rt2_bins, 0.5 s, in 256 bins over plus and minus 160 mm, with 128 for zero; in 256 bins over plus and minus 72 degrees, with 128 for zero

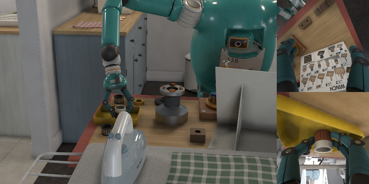R 445 -549 27, 49 15 -86, -29 96 0, 34, tips 0 -26 145, 12 25 146, -12 25 147. L 479 151 303, 0 0 -100, 75 67 0, 126, tips 0 75 145, 12 -74 147, -12 -74 147. Camera 1777 -532 610, -93 4 -35, 4 100 0

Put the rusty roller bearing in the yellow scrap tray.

0 128 128 127 128 128 128 216 128 128 128 128 128 128 128 128 128 128 128 128 128 128 128 0 128 128 128 128 128 128 128 128 128
